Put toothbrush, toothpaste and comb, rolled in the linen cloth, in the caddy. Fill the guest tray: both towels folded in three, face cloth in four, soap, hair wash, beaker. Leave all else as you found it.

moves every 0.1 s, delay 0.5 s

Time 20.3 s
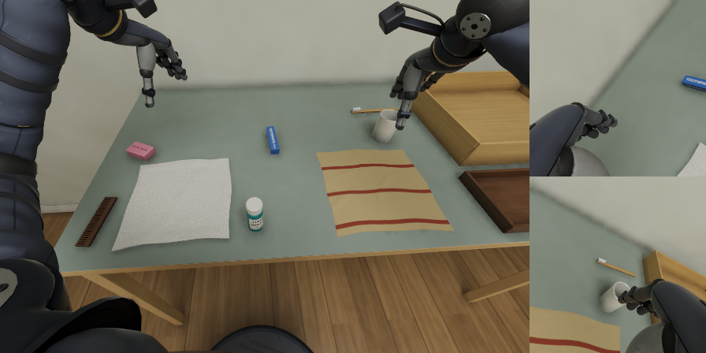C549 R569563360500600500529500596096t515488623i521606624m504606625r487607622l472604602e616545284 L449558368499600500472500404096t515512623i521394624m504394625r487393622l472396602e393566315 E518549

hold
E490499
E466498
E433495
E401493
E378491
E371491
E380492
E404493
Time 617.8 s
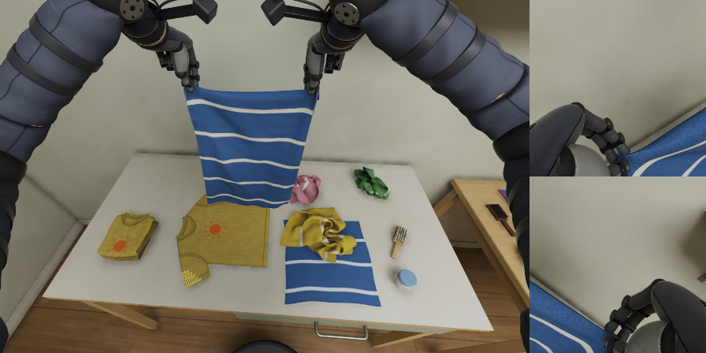C548 R528556369500599510501490599000t518544622i523558625m505555624r490543556l478542551e596546316 L462557371500599510500510401000t516456622i523441625m506443624r490457556l478458551e401555310 E500549

R514492490503499500500 L514491488503499500500e500481500
R510493493502499499500 L510493492502500499500e499479498
R506495496e507496494 L506495494501500500500e497486498
R502498498501500500500 L502498497501500500500
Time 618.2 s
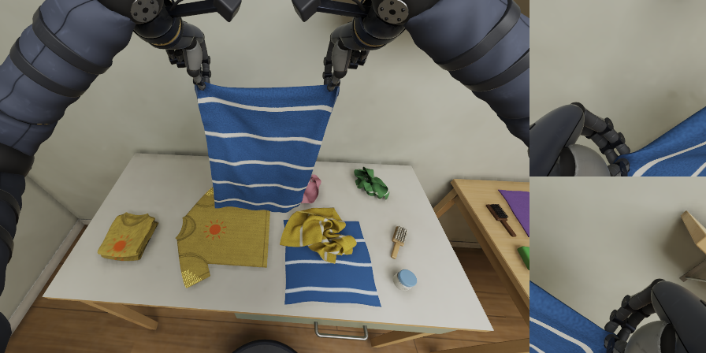C548 R536551364500599517500483599000t518544622i523558625m505555624r490543556l478542551e605546311 L470552364499598517501517402000t516456622i523441625m506443624r490457556l478458551e404551312 E500549

hold
hold
hold
hold
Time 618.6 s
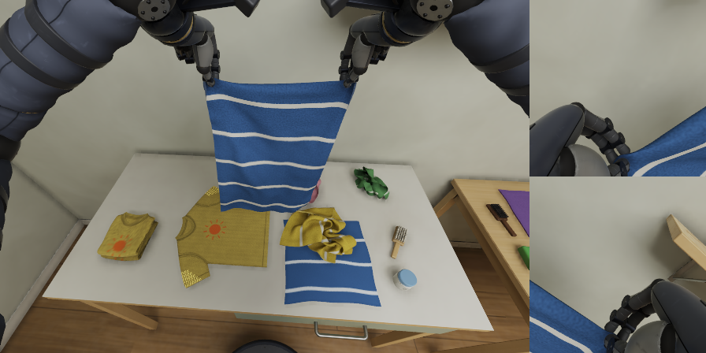C548 R541548361500598521498479598000t518544622i523558625m505555624r490543556l478542551e609545307 L475549360499598521502521402000t516456622i523441625m506443624r490457556l478458551e405543312 E500549

B500500501
B500500504
B500500509
B500500514
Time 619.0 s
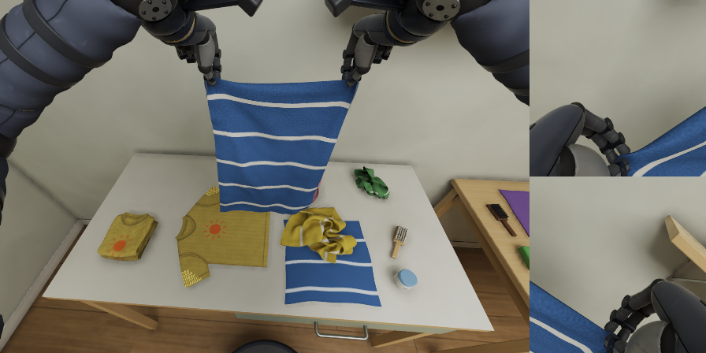C548 R541548360500598521499479598000t518544622i523558625m505555624r490543556l478542551e610545307 L476548360499598522502522402000t516456621i523441625m506442624r490457556l478458551e405543312 E500549

B500500518
B500500522
R499499500 B500500527
L499500499 B500500532
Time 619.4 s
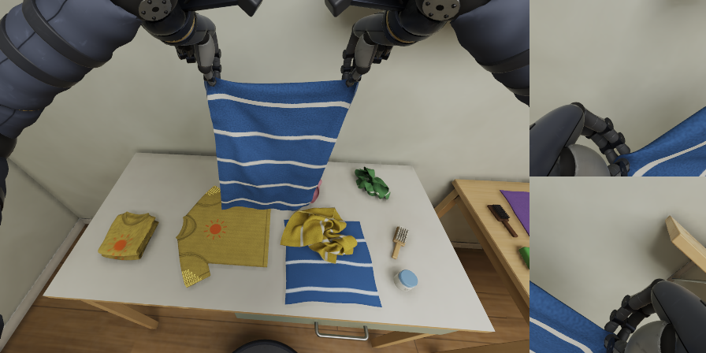C548 R541548360500598521499479598000t518544622i523558625m505555624r490543556l478542551e610545307 L475548360499598522502522402000t516456621i523441625m506442624r490457556l478458551e405543312 E500549

B500500536
B500500539
L499499500 B500500543
R499500500 L499499500 B500500547
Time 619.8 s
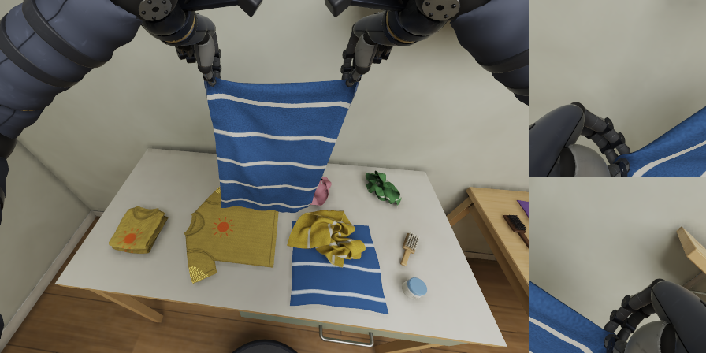C548 R541548361500598521499479598000t518544622i523558625m505555624r490543556l478542551e610545307 L475548360499598522502522402000t516456621i523441625m506442624r490457556l478458551e405543312 E500549

B500500552
B501500555
B501500558
B500500562
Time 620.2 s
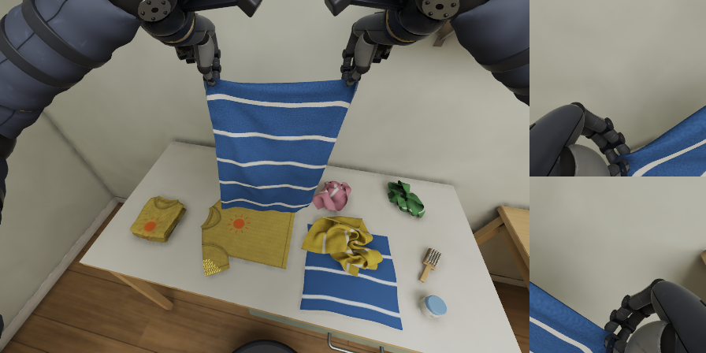C548 R541548361500598521499479598000t518544622i523558625m505555624r490543556l478542551e610545307 L475548360499598522502522402000t516456621i523441625m506442624r490457556l478458551e405543311 E500549

L499500499 B500500565
R499499498 L499500498500499500500 B500500568
B500500571
R499499499 L499499499 B500500574
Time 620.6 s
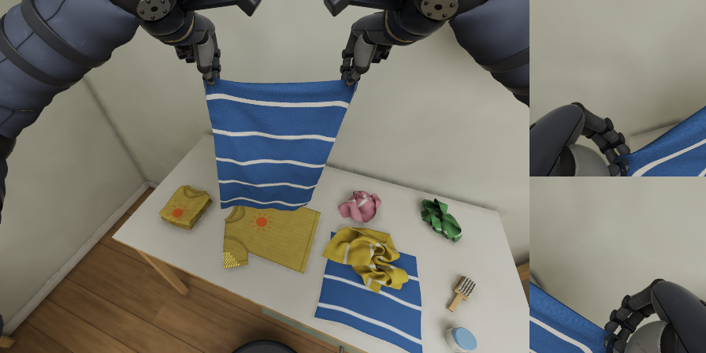C548 R541548361500598521499479598000t518544622i523558625m505554624r490543556l478542551e610545307 L475548360499598522502522402000t515456621i523441625m506442624r490457556l478458551e405543311 E500549

B500500575
B500500578
B500500580
B500500582
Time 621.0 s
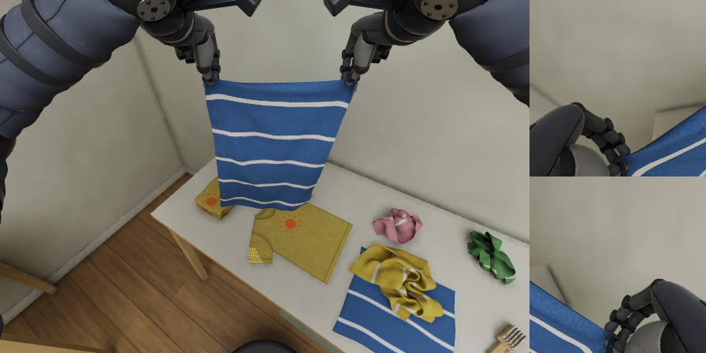C548 R541548361500598521499479598000t519544622i523558625m505554624r490543556l478542551e610545307 L475549360499598521503521402000t515456621i523441625m506442624r490457556l478458551e405543311 E500549

B500500583
B501500585
B501500586
B500500587
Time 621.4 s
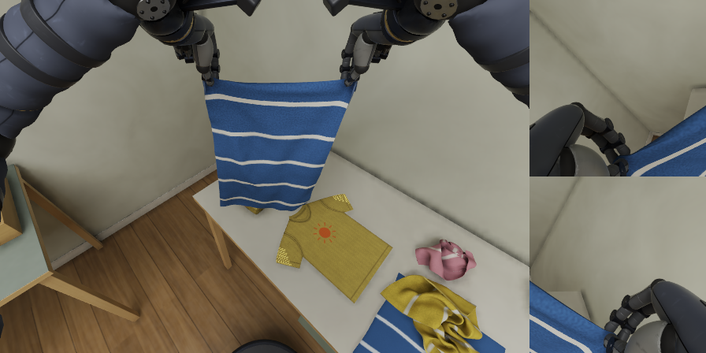C548 R541548361500598521499479598000t519544622i523558625m505554623r490543556l478542551e610545307 L475548360499598521503521402000t514456621i523442624m506442624r490457556l478458551e404543311 E500549

B500500587
B500500588
B500500588
B500500588
